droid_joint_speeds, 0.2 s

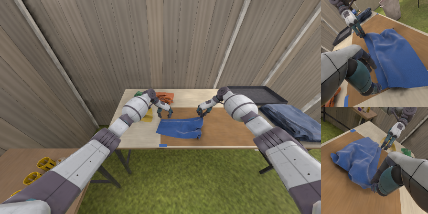R joints 59 36 -43 50 92 -84 -89, 761 -360 872, 0 3 -100, 3 100 3, 0, tips 17 45 153, 26 61 154, 6 60 155. L joints 56 9 -41 57 70 -76 -66, 767 -38 857, 0 -4 -100, -1 100 -4, 49, tips 21 -23 153, 30 -93 154, 6 -93 154. Torso joints 564. Base. Head 0 42. Camera 118 -1 1551, 74 0 -67, 0 -100 0

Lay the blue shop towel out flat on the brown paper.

[0.00, 0.00, 0.00, 0.00, 0.00, 0.00, 0.00, 1.00, 0.000, 0.000, 0.000, 0.000, 0.000, 0.000, 0.000, 0.000, 0.000, -0.02, -0.13, -0.02, -0.24, -0.04, 0.14, -0.14, 0.58, 0.000, 0.000, 0.000, 0.000, 0.000, 0.000, 0.000, 0.000, 0.000, 0.000, 0.000, 0.000, 0.00, 0.00, 0.00]
